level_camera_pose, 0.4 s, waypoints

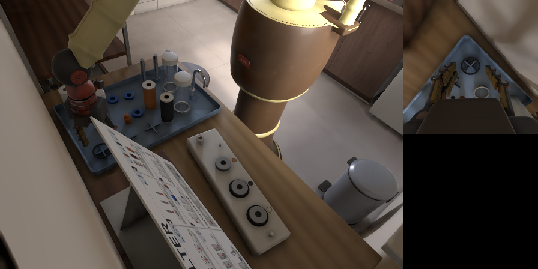R -256 667 497, 1 100 0, -99 1 12, 76. Base. Camera 720, 6 77 64, 100 -8 0
R436667374501600500401501512076 B500500500

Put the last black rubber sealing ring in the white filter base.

R436672374501600500401501513076 B501500500
